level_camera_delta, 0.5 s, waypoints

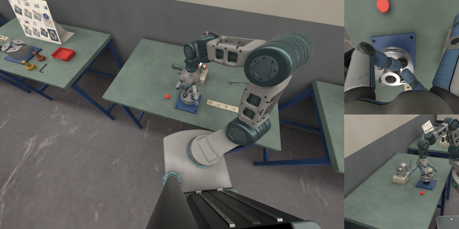R 94 578 443, 0 100 0, 93 0 37, 7, tips 0 -14 129, 124 0 138, 0 12 127, -124 0 138. Base. Camera 684, 0 91 42, 100 0 0

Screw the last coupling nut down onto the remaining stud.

R500513500500463500499t500501499i500500500m500501500r501500501 B500500500
